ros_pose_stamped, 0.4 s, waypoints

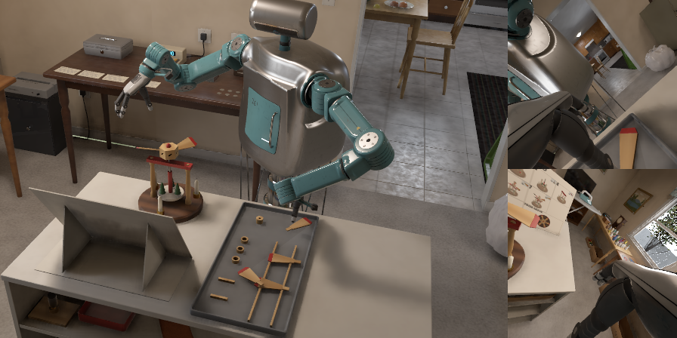R 484 -295 230, 0 0 -100, 100 0 0, 96, tips 15 -12 123, 21 106 124, 4 106 125. L 183 307 77, -23 -20 -95, 71 63 -31, 72, tips 15 12 123, 15 -106 124, 6 -44 74. Base. Camera 1205 1465 1157, -50 -69 -53, -83 56 6
right_pose: {position: {x: 0.4844, y: -0.2951, z: 0.2304}, orientation: {x: 0.707, y: 0.707, z: 0.000, w: 0.000}}
right_gripper: {position: 0.0960}
right_thumb: {thumb_x: 0.0150, thumb_y: -0.0119, thumb_z: 0.1231}
right_index: {index_x: 0.0212, index_y: 0.1056, index_z: 0.1243}
right_middle: {middle_x: 0.0040, middle_y: 0.1062, middle_z: 0.1253}
left_pose: {position: {x: 0.1826, y: 0.3067, z: 0.0770}, orientation: {x: -0.404, y: -0.902, z: 0.141, w: 0.064}}
left_gripper: {position: 0.0721}
left_thumb: {thumb_x: 0.0153, thumb_y: 0.0124, thumb_z: 0.1230}
left_index: {index_x: 0.0154, index_y: -0.1057, index_z: 0.1237}
left_middle: {middle_x: 0.0063, middle_y: -0.0436, middle_z: 0.0739}
base: {forward: 0.0000, left: 0.0000, turn_left: 0.000}

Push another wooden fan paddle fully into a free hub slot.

left_pose: {position: {x: 0.1953, y: 0.3041, z: 0.0620}, orientation: {x: -0.321, y: -0.934, z: 0.124, w: 0.099}}
left_gripper: {position: 0.0561}
left_thumb: {thumb_x: 0.0153, thumb_y: 0.0010, thumb_z: 0.1246}
left_index: {index_x: 0.0154, index_y: -0.0942, index_z: 0.1254}
left_middle: {middle_x: 0.0063, middle_y: -0.0436, middle_z: 0.0740}
base: {forward: 0.0001, left: 0.0000, turn_left: 0.000}
